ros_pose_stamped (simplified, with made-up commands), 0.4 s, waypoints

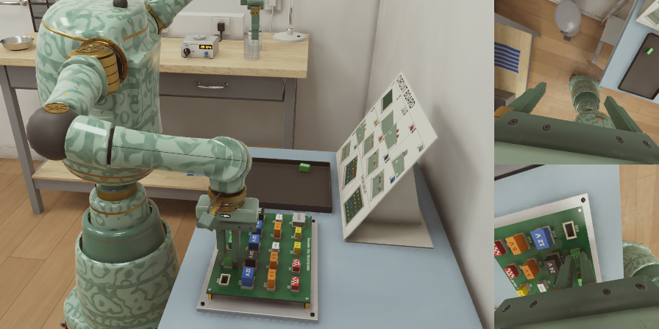R 397 -533 55, 1 -1 -100, -100 9 -1, 14. L 427 211 317, 0 0 -100, 0 -100 0, 110. Base. Camera 460 -1265 654, -3 88 -48, 100 4 0
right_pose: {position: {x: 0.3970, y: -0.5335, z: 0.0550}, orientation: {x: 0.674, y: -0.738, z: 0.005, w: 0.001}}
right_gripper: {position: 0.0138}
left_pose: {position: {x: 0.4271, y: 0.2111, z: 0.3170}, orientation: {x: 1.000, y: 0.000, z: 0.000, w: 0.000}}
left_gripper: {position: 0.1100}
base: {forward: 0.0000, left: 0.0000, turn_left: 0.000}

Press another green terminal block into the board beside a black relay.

right_pose: {position: {x: 0.3973, y: -0.5338, z: 0.0565}, orientation: {x: 0.675, y: -0.738, z: 0.003, w: 0.000}}
right_gripper: {position: 0.0238}
left_pose: {position: {x: 0.4275, y: 0.2107, z: 0.3174}, orientation: {x: 1.000, y: 0.000, z: 0.000, w: 0.000}}
base: {forward: 0.0000, left: 0.0002, turn_left: 0.000}
